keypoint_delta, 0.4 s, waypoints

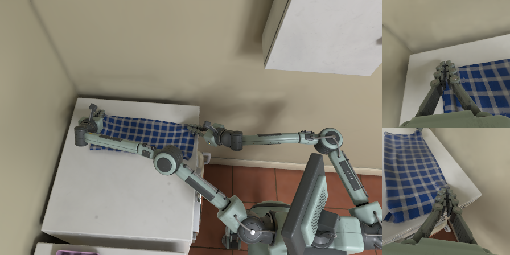R 44 1177 618, -66 56 50, 60 0 80, 2. L -355 1175 684, 4 64 77, 100 -1 -5, 2. Camera 2070, 3 88 47, 100 -3 0

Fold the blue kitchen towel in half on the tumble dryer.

R499510496503500503497500496 L502510497495500500504500499
